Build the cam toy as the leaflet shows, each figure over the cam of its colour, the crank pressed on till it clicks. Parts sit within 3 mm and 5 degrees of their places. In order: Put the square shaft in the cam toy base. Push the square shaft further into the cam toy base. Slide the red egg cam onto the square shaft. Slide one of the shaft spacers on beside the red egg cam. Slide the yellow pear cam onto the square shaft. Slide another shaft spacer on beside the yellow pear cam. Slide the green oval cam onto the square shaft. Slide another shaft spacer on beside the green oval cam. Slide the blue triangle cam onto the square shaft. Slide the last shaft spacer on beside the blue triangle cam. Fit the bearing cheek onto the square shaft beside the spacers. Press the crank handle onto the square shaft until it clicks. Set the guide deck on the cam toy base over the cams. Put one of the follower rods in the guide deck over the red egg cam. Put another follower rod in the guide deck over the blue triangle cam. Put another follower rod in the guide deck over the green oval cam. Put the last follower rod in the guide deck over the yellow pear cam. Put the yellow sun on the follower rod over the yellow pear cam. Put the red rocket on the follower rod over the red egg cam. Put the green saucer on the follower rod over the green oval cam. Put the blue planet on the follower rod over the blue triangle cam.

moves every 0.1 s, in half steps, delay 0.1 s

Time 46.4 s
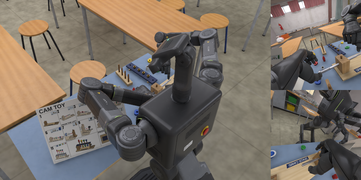C545 R548748527514597478493479402041t515508625i515585626m507544574r490540566l479539560e594681517 L512745476509586550567532433041t515481625i521425625m504425626r488424622l473422609e449688429

R524510523498538492500t500503500i500496500 L472560511536510505500e478588462
R527508524498536492500t500503500i500496500 L469562510536510505500e480590452
R527508524498536492500t500503500i500495500 L471556509534508506500e483584451
R527508524498536492500t500503500i500495500 L483534504524506504500e492552467
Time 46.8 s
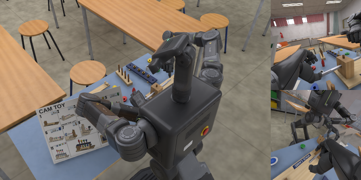C545 R553751532514595473466479408035t515512625i515580626m507544574r490540566l479539560e598683516 L507757481510571570561551439041t515481625i521425625m504425626r488424622l473422609e445705422

R527510524498536492500t500504500i500494500 L494512500
R524508523498536492500t500504500i500494500
R526512522496538493500t500504500i499494500
R524512521498536492500t500504500i500494500
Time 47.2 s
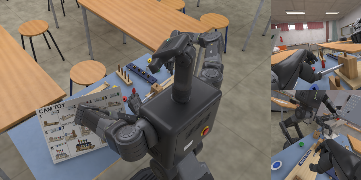C545 R559753538511594467442479421027t515516625i515573626m507544574r490540566l479539560e601684515 L504762482511564576558558443041t515481625i521425625m504425626r488424622l473422609e444711418

R524512521498536492500t500505500i500494500
R523510519498536492500t500505500i500493500
R525512518498536492500t500505500i500493500
R524514521498538492500t500505500i501493500
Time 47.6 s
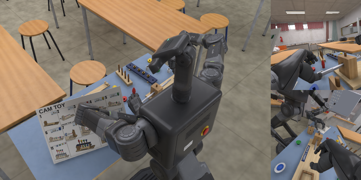C545 R564756543507593463422482440018t515521625i515566626m507544574r490540566l479539560e605686513 L504761482511564576558558443041t515481625i521425625m504425626r488424622l473422609e444711418

R524516521498538492500t500505500i501493500
R523518519498536492500t500505500i501494500
R521518519498536492500t500506500
R521518519498536490500t500506500
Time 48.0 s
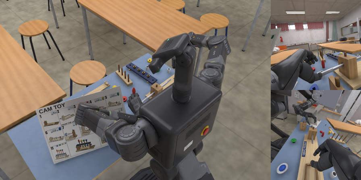C545 R569760547502591460408485463008t515527625i516557626m507544574r490540566l479539560e608688512 L504761482511564576558558443041t515481625i521425625m504425626r488424622l473422609e444711418

R521520519498538490500t500506500
R521522517498538492500t500506500
R520522516498536492500t500502499i500499499
R518522516498536492500t500504500i500500499
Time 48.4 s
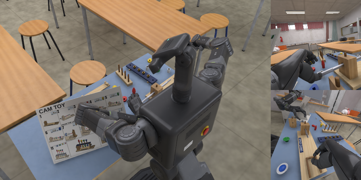C545 R573765551496591458401491489000t515534625i516555626m507544574r490540566l479539560e612690510 L504761482511564576558558443041t515481625i521425625m504425626r488424622l473422609e444711418

R517522516498536492500i500501500
R517524516498538492500
R516522515498534492500
R510514508499522494500
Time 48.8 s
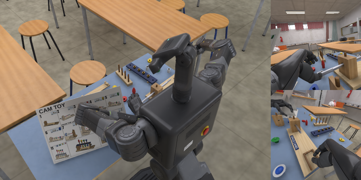C545 R577770555490590457401497516000t515538625i516556626m507544574r490540566l479539560e615691508 L504761482511564576558558443041t515481625i521425625m504425626r488424622l473422609e444711418

hold
R500498498502502500500
hold
hold
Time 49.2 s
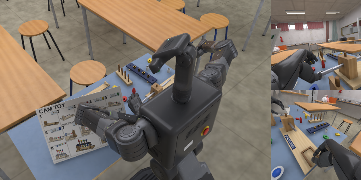C545 R578772557488590458403499526000t515538625i516556626m507544574r490540566l479539560e616691508 L504761482511564576558558443041t515481625i521425625m504425626r488424622l473422609e444711418

hold
hold
R498496499 L498498499
hold
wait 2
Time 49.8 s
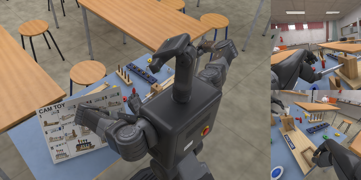C545 R578772557488590458403499526000t515538625i516556626m507544574r490540566l479539560e616691508 L504761482511564576558558443041t515481625i521425625m504425626r488424622l473422609e444711417

Lt500501500i500499501m500500499
Lt500508501i499491502m500510495r500506498l500502500
Lt500518501i497480501m501523480r500520487l502516497
Lt500526499i495476498m502529461r502535465l506535481
Lt500523497i495480496m502519457r502527456l506535463
Li497489497m501507473r502512461l502520457
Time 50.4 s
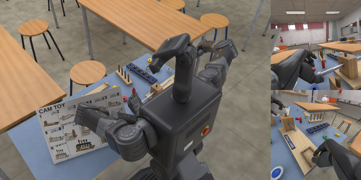C545 R578772557488590458403499526000t515538625i516556626m507544574r490540566l479539560e616691508 L504761482510564576558558443056t515498626i518405627m505449603r488448606l477441604e444711417

Lm500501489l501505474
Lm500500497l501500490
Lm500500498r500500498l501500498
Lr500500499l501500498
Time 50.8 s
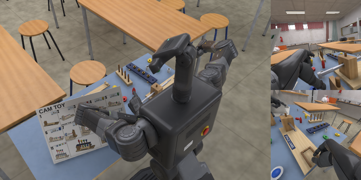C545 R578772557488590458403499526000t515538625i516556626m507544574r490540566l479539560e616691508 L504761482510564576558558443072t515512623i515394624m506456575r490460567l479462563e444711417

hold
Ll500500498
hold
hold
Ll500499499
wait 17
R499510496e487504507 L500504498t500496501i500501500
R499522494 L498508500t500487502i500506502e500518490
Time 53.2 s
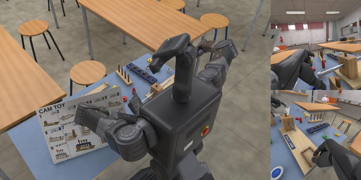C545 R578772557488590458403499526000t515538625i516556626m507544574r490540566l479539560e616691508 L504761482510564576558558443072t515512623i515394624m506456574r490460566l479461560e444711417

R497522497 L500510500t500483502i500511502e499526486
R498518499 L498510500t500486500i500516501e500524485
R498512499 L500510500t500489500e501520487
R500508498 L498512500t500489500i500510500e503520487
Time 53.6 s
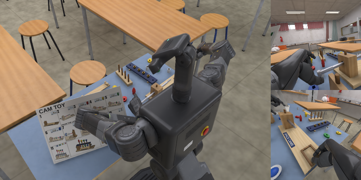C545 R578777557488590458403499526000t516538625i516556626m507544574r490540566l479539560e613693509 L504764482510564576558558443047t515495624i515410626m506456574r490460566l479461560e443715415

R499508496 L498516500t500492500i500511500e502524485
Rt498499500 L499520502t500494500i500512500e504526484
Rt497499500 L500528502t500497500i500504500e505534478
L500530500t500498500i500504500e506538474
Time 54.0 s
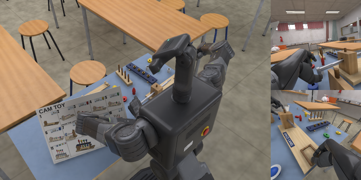C545 R578777557488590459403499526000t517539625i516556626m507544574r490540566l479539560e613694509 L504768483510564576558558443031t515485624i515423626m506456574r490460566l479461560e444720412

Ri499500500 L498520500t500498500i500502500e504526483
Rt496499499 Lt500497499i500505499
Lt501485498i501516497m500500498r500500498l500500498
Rt496499500 Lt500497500i500503500m500501500r500500499l501500500
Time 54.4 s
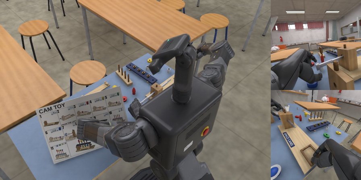C545 R578777557488590458403499526000t517538624i516555626m507544574r490540566l479539560e613694509 L504771483510564576558558443025t515482624i515426625m506456574r490460566l479461560e444725408

Rt495500500 Lt500502501i500495501m500500501
L500500498t499501501i499499501m500500501r500500501l500500501
Lt500492500
Rt494500500 Lt500494500i500506500
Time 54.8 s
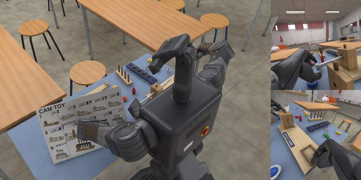C545 R578777557488590458403499526000t516538624i516555625m507544574r490540566l479539560e613694509 L504771483510564576558558443020t515478625i515429625m506457574r490460566l479461559e444725408

Lt500495500i500505500
Lt500496500i500505500
Lt500497499
Rt494499500i500501500 Lt502482494i503518494m500500498r500500498l500500498
Lt504468487i506532486m500500497r500500497l501500497
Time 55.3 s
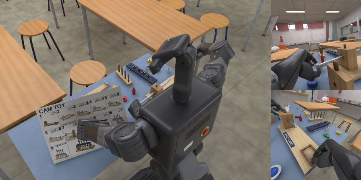C545 R578777557488590458403499526000t516538624i516555626m507544574r490540566l479539560e613694509 L504772483510564576558558443011t515472625i515434626m506457574r490460566l479461560e444725408

Rt493499500 Lt504465484i506534483m500500497r500500497
Lt504464484i507535483m500500497r500500497l501499497
Lt504466485i507534484m500500497r500500497
Rt493498500 Lt503467486i506532485m500500497r500500497l500500498
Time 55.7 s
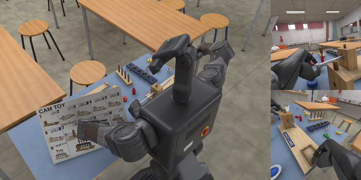C545 R578777557488590458403499526000t516539624i516556626m507544574r490540566l479539560e613694509 L504772483510564576558558443008t515469624i515436625m506457571r490460563l479461556e444725408

Ri500499500 L502492501497500497500t503470487i506529487m500500497r500500497l500500498e499502496
L508480506492500492500t503474490i505526490m500500497l500500498e497506488
L511476510486500487500t502476491i504523491m500500497r500499497l500499498e496512483
Rt492498500 L511480512481500482500t502478493i502522492m500500497l500499498e495514481
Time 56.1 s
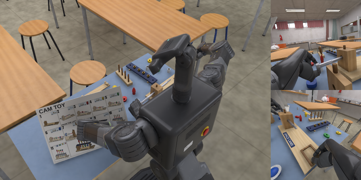C545 R578777556488590458403499526000t516538624i516556626m507544574r490540566l479539560e613694509 L505770483512566575560555442008t515470624i516436625m506456567r490460559l479460553e444726407

L510490514476500477500t501476491i500524490e497510486
L508492516475500473500t504476491i504524491m500499498r499499499l500499499e496496499
L508494516475502473500t504478492i504521492
L508494516473502474500t504478493m500499499r500499499
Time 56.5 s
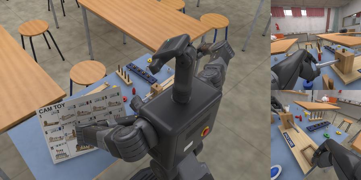C545 R578777556488590458403499526000t515538624i516555626m507544574r490540566l479539560e613694509 L508768485523574563567536435009t514470624i515436625m506456564r490459557l478459552e443727405

L508496516473500474500t504477492i503522492r500498499
L508496515473500474500t504476491i503524491e497482513
L508496515475500473500e496478516
L506496517475500475500
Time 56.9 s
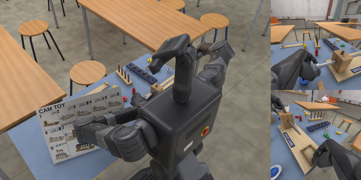C545 R578777556488590458403499526000t515538624i516555626m507544574r490540566l479539560e613694509 L511767488538579548571509430009t515470624i516436625m506455563r490457556l478458551e442724407

L508498516481500480500i504523491
L512496516489500488500
L514498515
L517500516500500502500
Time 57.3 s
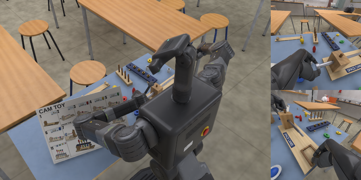C545 R578777556488590458403499526000t515538624i516555626m507544574r490540566l479539560e613694509 L514766491549579538571489430009t515470624i515436625m506455563r490457556l478458551e443722409

Rt492497499 L516502515508500508500
L516502513517500516500e525508516
L515502511522500521500e527510516
L517500510527500524500e529512515
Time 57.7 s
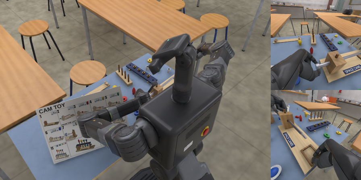C545 R578777556488590458403499526000t515538624i516555626m507544574r490540566l479539560e613694509 L517767494544579542571497430009t515470624i515436625m506455563r490457556l478458551e447723413

Rt498502500i501496499 L517500510527500526500
Rt500509497i502490496m500500498r500500498l501501498 L517498510527500526500
Rt501515495i503484494m500500497r500500497 L517500510527500526500e539534499
Rt498499501i499504501m500500501r500500501l500500501 L517502508527500526500e541544490
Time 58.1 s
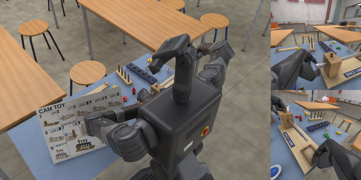C545 R578777557488590458403499526000t516539624i517551624m507544573r490540566l479539559e613694509 L520767497530577556569523431009t515470624i515435625m506455563r490457556l478458551e453725416

Rr500500502 L517502508527500526500e542546487
Rl500500501 L517502508527500524500e542542487
Rt496498501 L517502510524500521500e541534490
Ri499502501 L517504512518500516500e538526495
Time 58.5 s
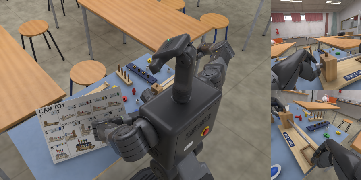C545 R578777557488590459403499526000t517539624i516554625m507544574r490540566l479539560e613694509 L523767500516569570562548438009t515470624i515435625m506455563r490457556l478458551e461734413

L515502511513500509500e529516499
Rt496498500i500501500
Rt495498500
Lt504476491i504525490
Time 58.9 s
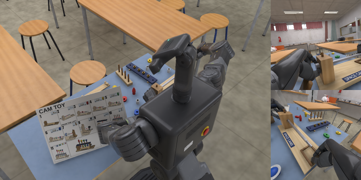C545 R578777557488590459403499526000t517539625i516555626m507544574r490540566l479539559e613694509 L525767502510564576558559443009t514469624i515435625m506455563r490457556l478458551e466738412

hold
Rt495498500
Rt494498500
hold
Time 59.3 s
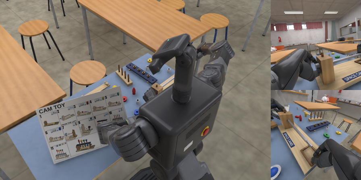C545 R578777557488590458403499526000t516538624i516556625m507544574r490540566l479539559e613694509 L525767502510564576558559443009t514469624i515435625m506455563r490457556l478458551e466738412

R504488499t494491501i499507500 L500498500t502488496i502513496
R510454508t494483500i499512500 Lt499500500i500501500e505508495
R498428509500498500500t498480500i499516500 L500496500t500501500i500499500e508512490
R470424495498496500500t503484499i499516500 L500494498t500501500i500498500e507512488
R439432480496492501500t504492500 L492478492t501501500i500498500e499514482
